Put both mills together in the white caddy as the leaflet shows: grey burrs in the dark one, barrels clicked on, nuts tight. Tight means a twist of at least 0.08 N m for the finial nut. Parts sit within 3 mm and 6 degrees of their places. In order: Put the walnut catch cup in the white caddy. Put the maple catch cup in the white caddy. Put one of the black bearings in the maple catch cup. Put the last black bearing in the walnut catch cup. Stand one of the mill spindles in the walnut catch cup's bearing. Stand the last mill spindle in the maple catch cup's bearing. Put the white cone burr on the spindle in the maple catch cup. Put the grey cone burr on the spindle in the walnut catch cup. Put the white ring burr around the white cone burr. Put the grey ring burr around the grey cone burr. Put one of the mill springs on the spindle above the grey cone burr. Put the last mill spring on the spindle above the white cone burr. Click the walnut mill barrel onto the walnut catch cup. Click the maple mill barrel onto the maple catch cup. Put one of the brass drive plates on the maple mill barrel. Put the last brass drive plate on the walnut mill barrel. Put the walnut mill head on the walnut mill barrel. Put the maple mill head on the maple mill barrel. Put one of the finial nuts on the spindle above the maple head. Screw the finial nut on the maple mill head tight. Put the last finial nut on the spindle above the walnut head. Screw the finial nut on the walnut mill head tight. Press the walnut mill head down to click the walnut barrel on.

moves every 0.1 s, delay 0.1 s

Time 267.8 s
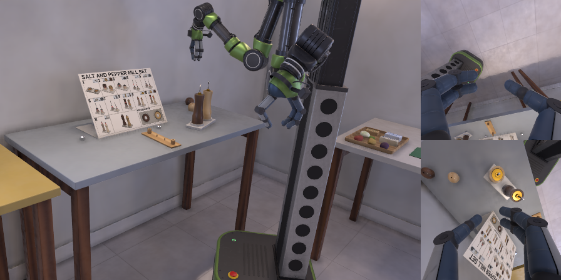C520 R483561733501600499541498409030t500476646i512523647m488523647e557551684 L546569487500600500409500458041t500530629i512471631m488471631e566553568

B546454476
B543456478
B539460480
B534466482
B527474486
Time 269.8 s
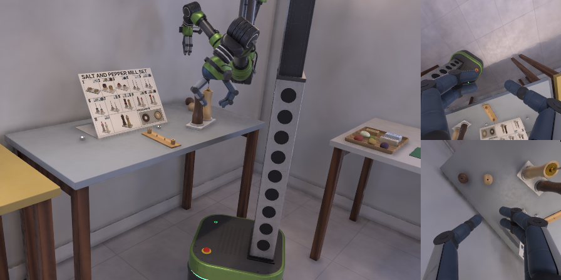C520 R470560776501600499531498405030t500476646i512523647m488523647e537551722 L506569525500600500405500468041t500530629i512471631m488471631e532553606

R502508506t500491500i500509500m500509500
R504518512t500483500i500517500m500517500
R506533520t500480500i500519500m500520500
R508546528
R509555534
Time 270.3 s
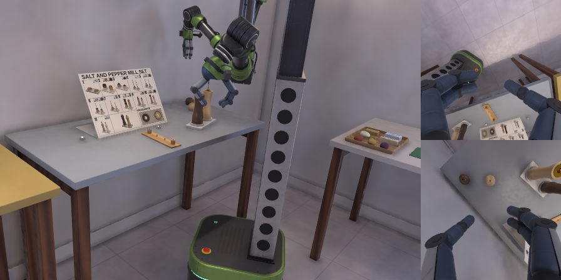C520 R471567780501600498531498405063t500459646i512539647m488539647e538551722 L506569525500600500405500468041t500530629i512471631m488471631e532553606

R509560537501500501500
R509561539
R510561539
R510561539
R510561539
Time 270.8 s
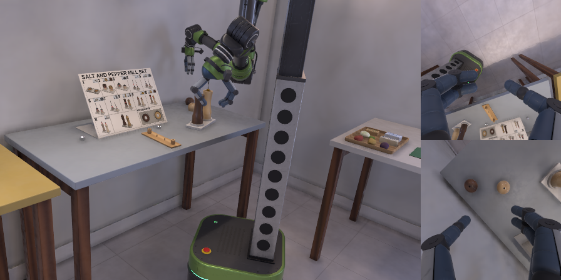C520 R474592796501600498531498405072t500455646i512543647m488544647e542551723 L506569525500600500405500468041t500530629i512471631m488471631e532553606

R509562540502500501500
R508562539
R507562536
R506558531
R505548521501500501500
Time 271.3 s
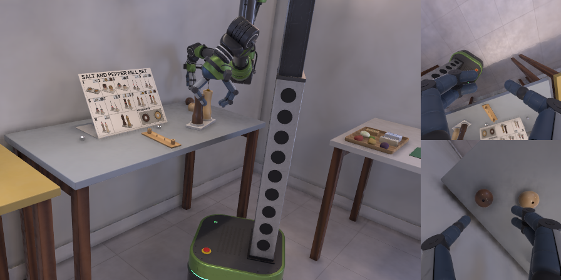C520 R477618812501600499531499405072t500455646i512543647m488544647e539550729 L506569525500600500405500468041t500530629i512471631m488471631e532553606

R503536511
R502521504
hold
hold
R501500500
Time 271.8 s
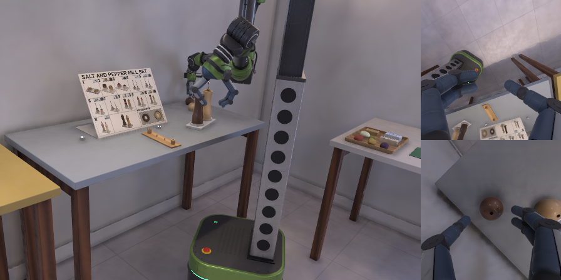C520 R478630816500600500532499405072t500455646i512543647m488544647e535548735 L506569525500600500405500468041t500530629i512471631m488471631e532553606

hold
hold
R501505500
R501512499
R502518499
R502521499
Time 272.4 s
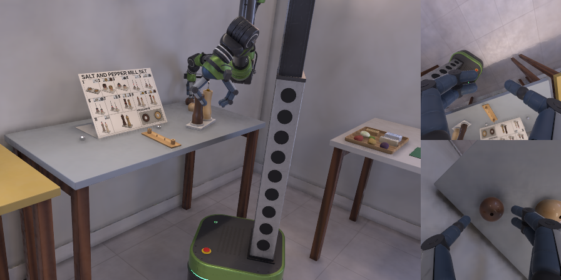C520 R478632816500600500531500405072t500455646i512543647m488544647e535548736 L506569525500600500405500468041t500530629i512471631m488471631e532553606

R502519500
R501516500
hold
R501505499
hold
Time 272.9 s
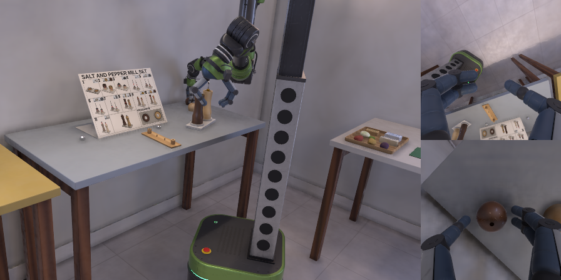C520 R478639816500600500531500405072t500455646i512543647m488544647e533547738 L506569525500600500405500468041t500530629i512471631m488471631e532553606

hold
hold
R501500500
R501501500
hold
hold
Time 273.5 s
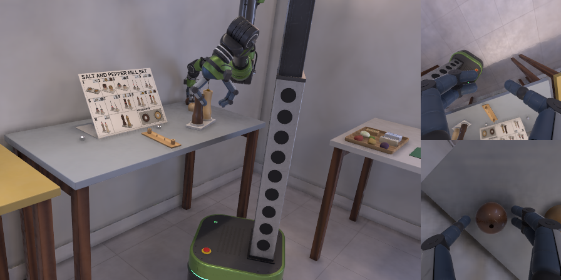C520 R479640816500600500532500405072t500455646i512543647m488544647e533547738 L506569525500600500405500468041t500530629i512471631m488471631e532553606

hold
Rt500505500i500495500m500495500
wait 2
Rt500505500i500495500m500495500
Rt500505500i500495500m500495500
Rt500505500i500495500m500495500
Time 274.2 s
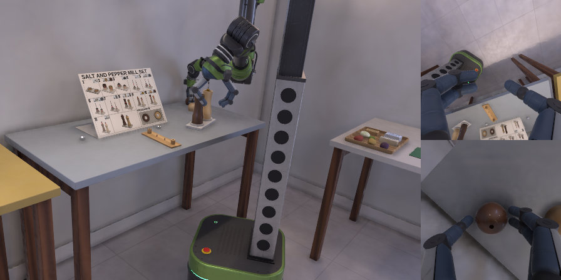C520 R479640816500600500532500405060t500461646i512538647m488538647e533547738 L506569525500600500405500468041t500530629i512471631m488471631e532553606

Rt500505500i500495500m500495500
Rt500505500i500495500m500495500
Rt500505500i500494500m500495500
Rt500501500i500499500m500499500
R501498500t500506499i500495499m500496499
R501496500t500512497i500491498m500491498
R501489499t500517495i500487497m500488497
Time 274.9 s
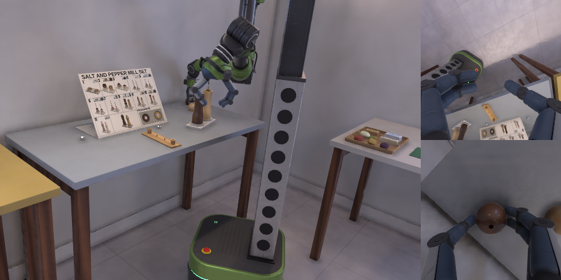C520 R479640816500600500532500405050t500466646i512533647m488533647e533547738 L506569525500600500405500468041t500530629i512471631m488471631e532553606

R501479499t500516496
R502468491500499500500t500516496i500486497m500487497
R503459477500498500500
R504455460500496500500
R505457446500495500500
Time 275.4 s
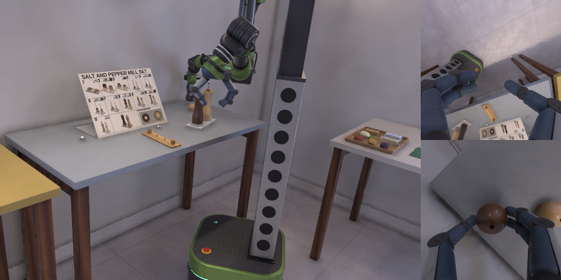C520 R479631813500600500532500405047t500468645i512532647m488532646e537549733 L506569525500600500405500468041t500530629i512471631m488471631e532553606

R507460437500494500500
R508463433500494500500
R509464431499493500500
R509465431499493500500
R510465432499494500500
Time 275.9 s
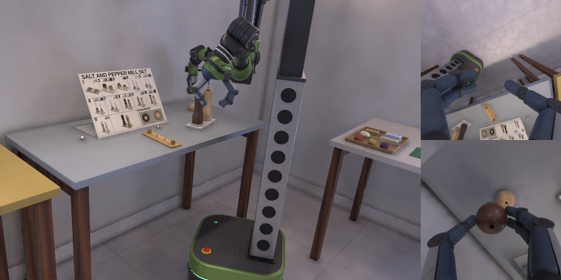C520 R481615789500600501540501408047t500468645i512532647m488532646e551553714 L506569525500600500405500468041t500530629i512471631m488471631e532553606

R510464432499494500500
R511464432499494500500
R511465432499494499500
R511466432499494500500
R511466432499494500500
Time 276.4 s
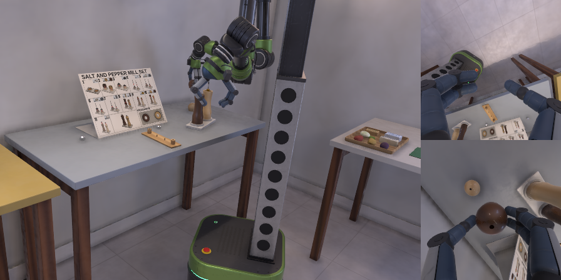C520 R484600760500600501548501412047t500468645i512532647m488532646e569551704 L506569525500600500405500468041t500530629i512471631m488471631e532553606

R513466432499494500500
R514466431499494499500
R515467431499494499500
R515469430499494500500
R515472431499494500500
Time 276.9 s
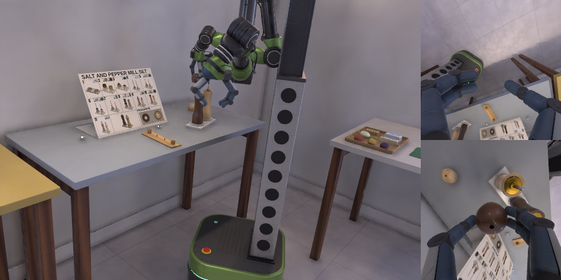C520 R489586732500600501555501417047t500468645i512532647m488532646e582548710 L506569525500600500405500468041t500530629i512471631m488471631e532553606

R515475433499494500500
R514485444499495499500
R510500461
R505510479
R502510491
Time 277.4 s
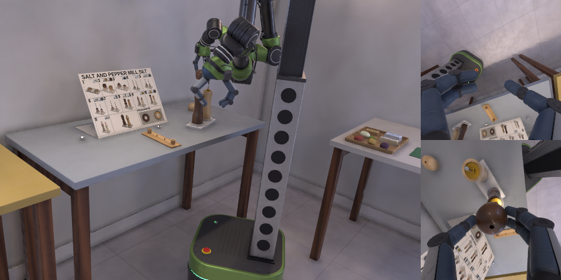C520 R494577707500600501562501421047t500468645i512532647m488532646e581548724 L506569525500600500405500468041t500530629i512471631m488471631e532553606

R501505497499499500500
R501502499499499500500
hold
hold
hold
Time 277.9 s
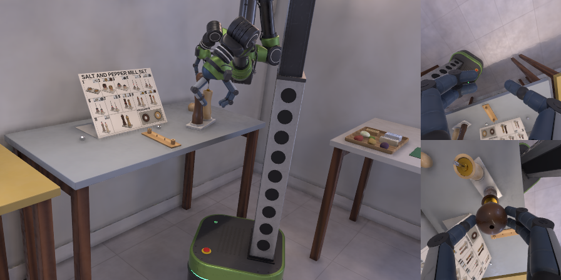C520 R495580704500600500562500422047t500468645i512532647m488532646e581548725 L506569525500600500405500468041t500530629i512471631m488471631e532553606

hold
hold
R500500501
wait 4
R500502500
R500504501499500500500
R500506501
R500507501498500501500
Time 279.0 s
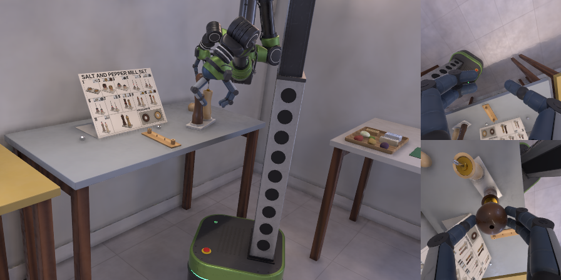C520 R494581705500600500562499422047t500468645i512532647m488532646e581548725 L506569525500600500405500468041t500530629i512471631m488471631e532553606

R500508501
R501508501
R501507500
R501507500
R501507500
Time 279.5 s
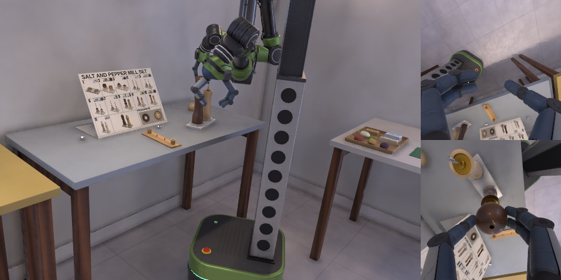C520 R494584705499600498562499422047t500468645i512532647m488532646e583547725 L506569525500600500405500468041t500530629i512471631m488471631e532553606

R501508501
R500507501
R500507501
R500507500
R501507500
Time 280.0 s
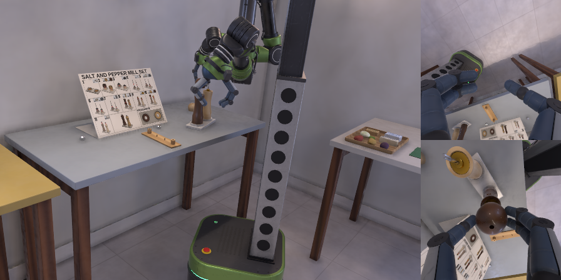C520 R494587705500600498562499422047t500468645i512532647m488532646e583547725 L506569525500600500405500468041t500530629i512471631m488471631e532553606

R500507500
R500507500
R500507500
R500507500
R501507501
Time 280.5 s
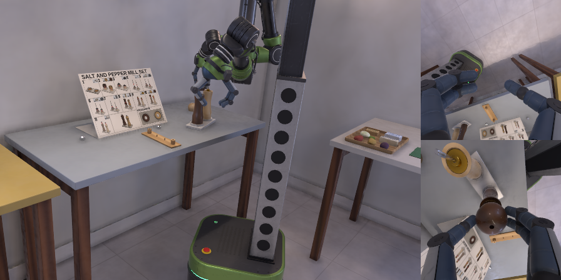C520 R494591705500600498562499422047t500468645i512532647m488532646e584547725 L506569525500600500405500468041t500530629i512471631m488471631e532553606

R501507501
R501507501
R500507501
R500507501
R500507500
